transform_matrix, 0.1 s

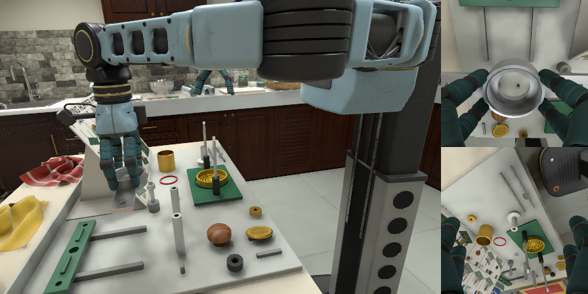R 378 -293 251, 9 24 -97, -94 35 0, 112, tips 18 -66 131, 19 66 131, -19 66 131, -19 -66 131. L 560 236 177, 1 0 -100, 17 -99 0, 51, tips 19 32 130, 19 -35 131, -19 -36 131, -19 34 131. Base. Camera 398 680 377, -3 -94 -34, -100 5 -4
right matrix: -0.337 -0.937 0.092 0.378 -0.905 0.349 0.243 -0.293 -0.260 -0.001 -0.966 0.251; gripper: 0.112; thumb: 0.018 -0.066 0.131; index: 0.019 0.066 0.131; middle: -0.019 0.066 0.131; ring: -0.019 -0.066 0.131
left matrix: 0.986 0.167 0.008 0.560 0.167 -0.986 0.002 0.236 0.008 -0.001 -1.000 0.177; gripper: 0.051; thumb: 0.019 0.032 0.130; index: 0.019 -0.035 0.131; middle: -0.019 -0.036 0.131; ring: -0.019 0.034 0.131
base: 0.000 0.000 0.000

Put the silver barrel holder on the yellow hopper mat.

right matrix: -0.337 -0.937 0.092 0.378 -0.905 0.349 0.243 -0.293 -0.260 -0.002 -0.966 0.252
left matrix: 0.986 0.166 0.001 0.529 0.166 -0.986 0.002 0.208 0.001 -0.002 -1.000 0.214; gripper: 0.036; thumb: 0.019 0.016 0.127; index: 0.019 -0.008 0.124; middle: -0.019 -0.009 0.124; ring: -0.019 0.008 0.124
